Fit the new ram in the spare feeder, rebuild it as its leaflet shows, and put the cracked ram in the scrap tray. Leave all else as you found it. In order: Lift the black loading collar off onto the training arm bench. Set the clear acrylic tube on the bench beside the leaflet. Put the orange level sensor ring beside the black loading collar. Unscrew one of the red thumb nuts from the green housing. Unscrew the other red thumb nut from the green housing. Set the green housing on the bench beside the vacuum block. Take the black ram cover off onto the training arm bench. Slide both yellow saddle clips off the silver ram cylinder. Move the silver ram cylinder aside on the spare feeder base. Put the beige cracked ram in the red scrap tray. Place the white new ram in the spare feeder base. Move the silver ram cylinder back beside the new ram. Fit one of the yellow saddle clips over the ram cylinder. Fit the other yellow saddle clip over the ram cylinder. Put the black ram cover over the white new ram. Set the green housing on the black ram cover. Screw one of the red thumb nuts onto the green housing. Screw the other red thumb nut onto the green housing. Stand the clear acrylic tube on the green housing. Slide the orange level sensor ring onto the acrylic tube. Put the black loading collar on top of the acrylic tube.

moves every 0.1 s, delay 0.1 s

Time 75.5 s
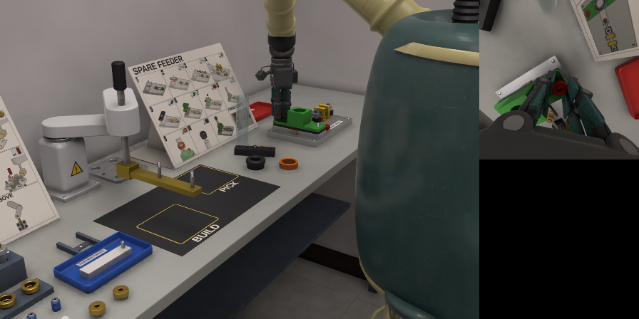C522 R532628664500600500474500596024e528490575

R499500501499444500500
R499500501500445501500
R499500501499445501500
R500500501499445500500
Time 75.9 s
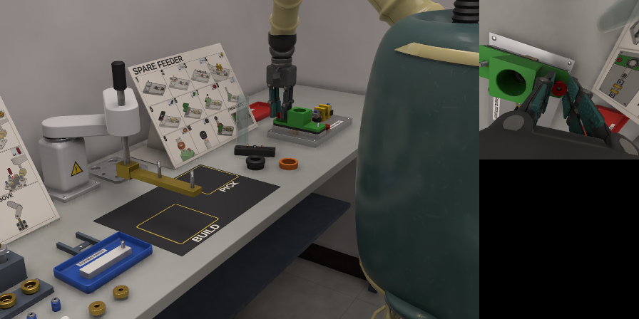C522 R532628664500600500411500545024e542481584

R500500501500445501500
R500500501500445501500
R500500501500444500500
R499500501499444501500
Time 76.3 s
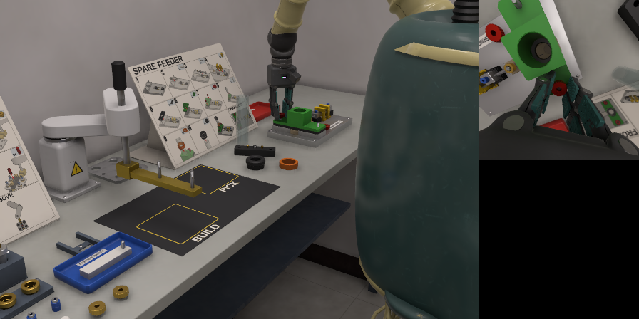C522 R531628664501600500407500464024e558476594

R499500500499445501500
R499500500500445501500e535500522
R499500500500445501500
R499500500500445500500
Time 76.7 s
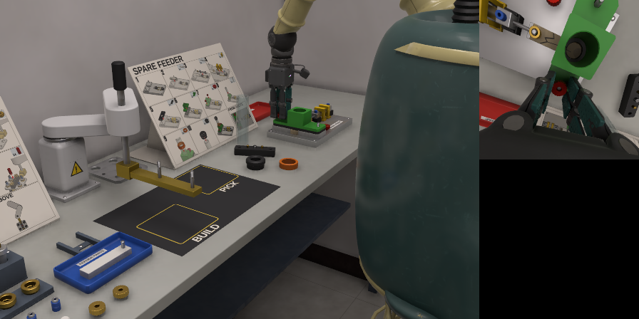C522 R531628664501600500464500407024e574475604

R499500500499445501500
R500500500499444501500
R500500500499444501500
R500500500499445500500
